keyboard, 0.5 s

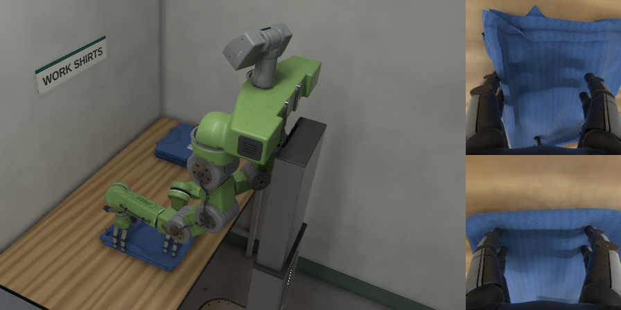R -93 1370 1262, 0 100 0, -40 0 -92, 126, tips 18 -74 147, 18 74 146, -18 74 146, -18 -74 147. L -289 1362 1278, 9 98 20, 39 -22 89, 126, tips 18 74 147, 18 -74 147, -18 -74 147, -18 74 146. Base. Camera 2195, 5 59 80, 100 -9 0

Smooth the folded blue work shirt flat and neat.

R> middle 0 0 1 L> f3
